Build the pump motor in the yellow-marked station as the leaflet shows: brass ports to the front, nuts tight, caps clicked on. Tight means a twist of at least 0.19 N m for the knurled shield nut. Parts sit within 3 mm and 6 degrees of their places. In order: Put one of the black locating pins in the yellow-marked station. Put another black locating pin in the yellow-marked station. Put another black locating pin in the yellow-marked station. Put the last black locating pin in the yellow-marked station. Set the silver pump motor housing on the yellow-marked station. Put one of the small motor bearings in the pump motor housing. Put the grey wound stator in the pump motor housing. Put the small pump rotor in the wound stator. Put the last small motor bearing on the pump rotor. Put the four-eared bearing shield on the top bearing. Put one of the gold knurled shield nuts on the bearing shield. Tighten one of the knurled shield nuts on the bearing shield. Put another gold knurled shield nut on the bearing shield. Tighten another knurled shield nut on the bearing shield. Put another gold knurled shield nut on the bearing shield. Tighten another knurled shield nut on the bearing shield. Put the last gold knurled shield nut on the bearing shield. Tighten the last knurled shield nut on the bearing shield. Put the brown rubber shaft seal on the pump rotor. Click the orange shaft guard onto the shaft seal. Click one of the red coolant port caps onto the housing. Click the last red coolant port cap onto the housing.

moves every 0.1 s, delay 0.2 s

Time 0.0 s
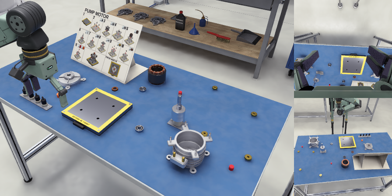C538 R427630414500600500415500553120e349612430

hold
R500497500
R500490500e500491500
R500482500e500482500
R500478500e499477500
R500482500e499480501
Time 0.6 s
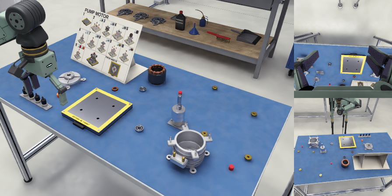C538 R427627414500600500415500553120e350611430

R500487500e499486501
hold
hold
hold
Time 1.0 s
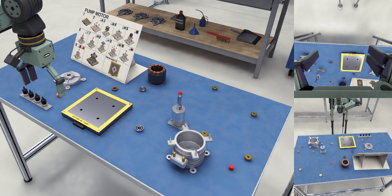C538 R427620414500600500415500553120e349603430

hold
R497500505500496500496
R494501510500492500490
R491505516500488500500
R489511521500486500481
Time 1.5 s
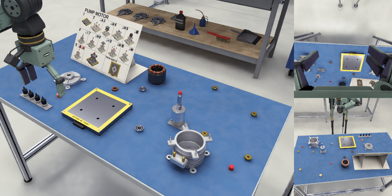C538 R426620414500600500414500551120e349603430

R485521529500480500500e474508497
R480528536500474500478e468510495
R477533540500471500500e466512495
R478534540500471500481e469512495
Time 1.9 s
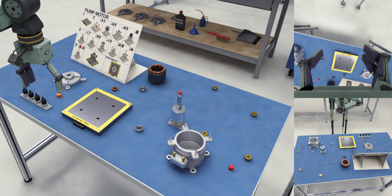C538 R422625423500600500405500532099e342605429

R478536540501471500500
R478537541501470500479
R478537540500471500500
R478538539500471500482
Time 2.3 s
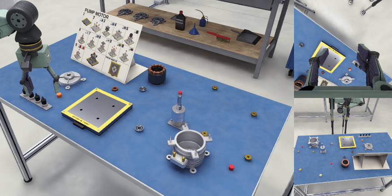C538 R412639439500600500400500491074e329610427

R479538538501472500500
R479538538501473500481
R480537536501474500500
R482536533501476500492
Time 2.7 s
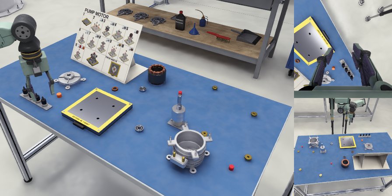C538 R403655455500600499413499451050e321616426

R487530524501482500500
R492521515501489500500e496505500
R497510507501495500500e498500499
R499503503
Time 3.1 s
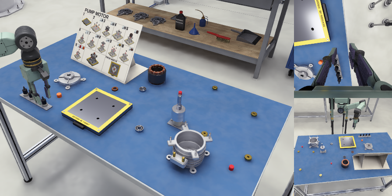C538 R396670469500600499434499425034e317621426

hold
hold
B501499501
B506495509
B516487523
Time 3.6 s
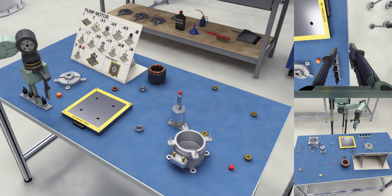C538 R395672471500600500437500422034e317621426

B528477540
B538470552
B542467557
B541468555
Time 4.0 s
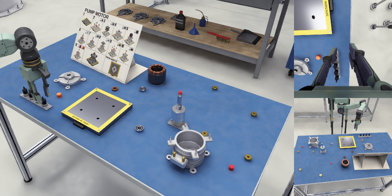C538 R392672476500600501442500419034e317621427

B535473548
B526480536
R499500499 B514489520
hold
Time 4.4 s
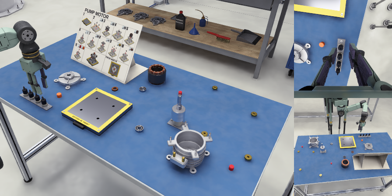C538 R386672491500600500455500411034e319621431

hold
hold
hold
hold
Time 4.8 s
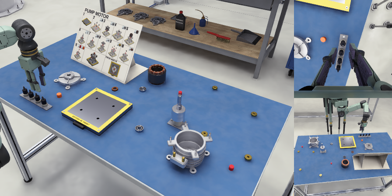C538 R383672494500600500458500409034e319621432

hold
R500506500
R500512501
R499515501
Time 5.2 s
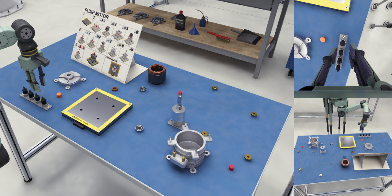C538 R383673494500600500458500409034e318621431

R499514501
R499509500
hold
hold
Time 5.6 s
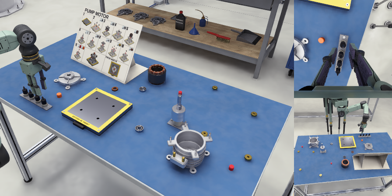C538 R383678494500600500458500409034e318623432

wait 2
R500508501
R499517501
R499526500
R499528500
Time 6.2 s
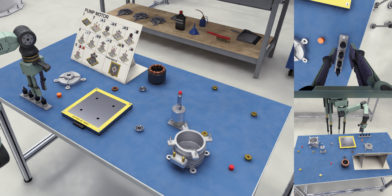C538 R383679494500600500458500409034e317624432

R500525500
R500520500
R500512500
hold
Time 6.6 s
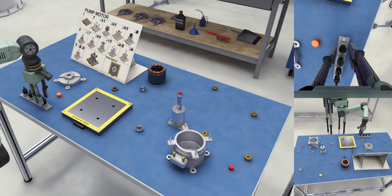C538 R383690494500600500458500409034e316629433

hold
R500500500500500500478
hold
hold
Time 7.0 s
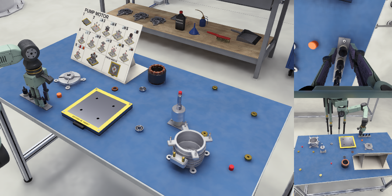C538 R383693494500600500458500409034e316630433

hold
hold
hold
hold
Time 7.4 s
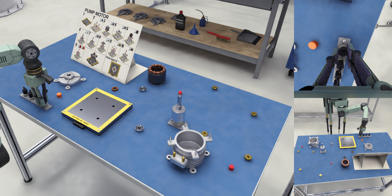C538 R383693494500600500458500409021e316630434

hold
R500492500
R501485500
R502481500
R506482499
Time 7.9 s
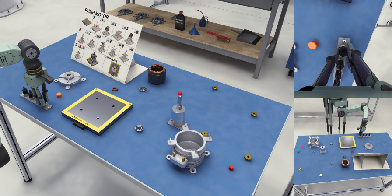C538 R383693494500600500458500409020e316630433

R524484498
R543486497
R552489497500500500500e529498528
R554491496e529506530
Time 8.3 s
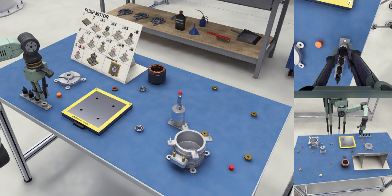C538 R387685494500600500458500409020e318626435

R553493496e532505529
R552494496
R554496495
R554497496
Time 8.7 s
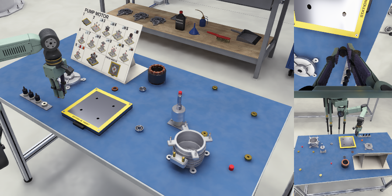C538 R408681493500600500458500409020e331626447

R553499496
R552500496
R552502496
R552504496
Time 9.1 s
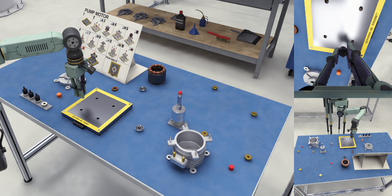C538 R431680491499600500458500409020e348625456

R549508496
R544512496
R530514498
R518514499
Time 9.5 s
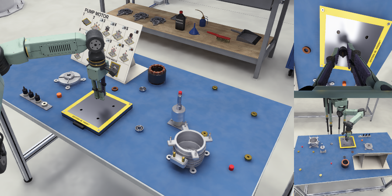C538 R452682489499600500458500409020e366625462

R506509500
hold
hold
hold
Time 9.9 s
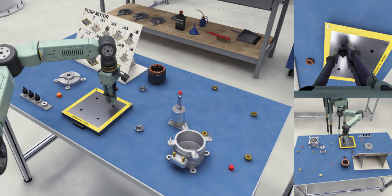C538 R461687489500600500458500409020e374628464

hold
R500501500
R501503500
R501505500
R501505500
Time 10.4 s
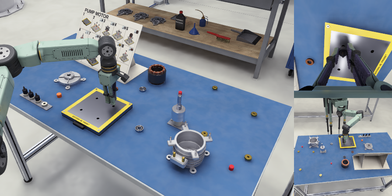C538 R461687489500600500458500409020e374628464

R500505500
R500505499
R500506500
R500506500
